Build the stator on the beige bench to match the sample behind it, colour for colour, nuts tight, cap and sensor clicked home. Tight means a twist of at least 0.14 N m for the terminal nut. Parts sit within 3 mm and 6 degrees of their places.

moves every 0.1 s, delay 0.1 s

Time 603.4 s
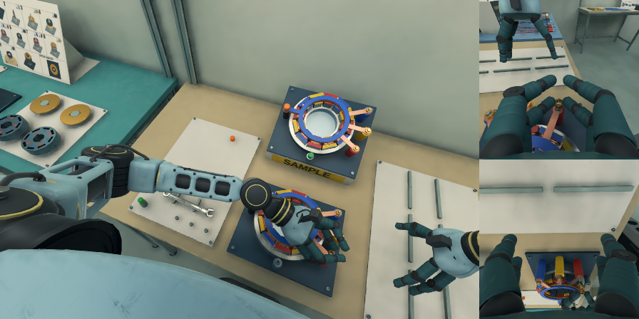C556 R598635276476597511462501408112t519434632i519566631m481566631r481434631e626552201 L557630277581535453450500414008t519513630i519489630m481487630r481513630e437596308

L504507498
L502505499
L501504499
hold
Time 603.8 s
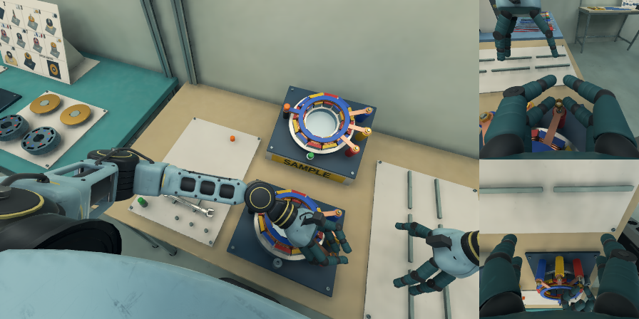C556 R598635276476597511462501408112t519434632i519566631m481566631r481434631e626552201 L559632277581535453450500413008t519513630i519489630m481487630r481513630e438597308

hold
hold
L498500499
hold
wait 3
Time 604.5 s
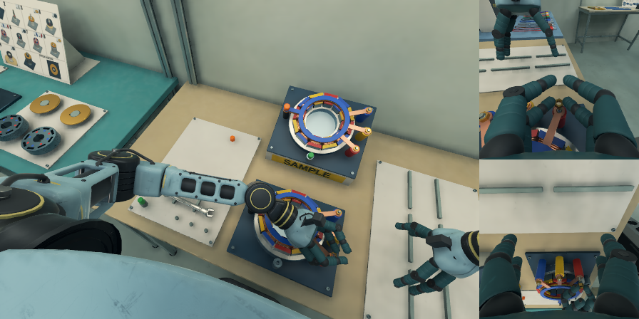C556 R598635276476597511462501408112t519434632i519566631m481566631r481434631e626552201 L559633277581535453450500413008t519513630i519489630m481487630r481513630e438597307

L498500500
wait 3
L497500499
L497501499
L497502499
L498502500
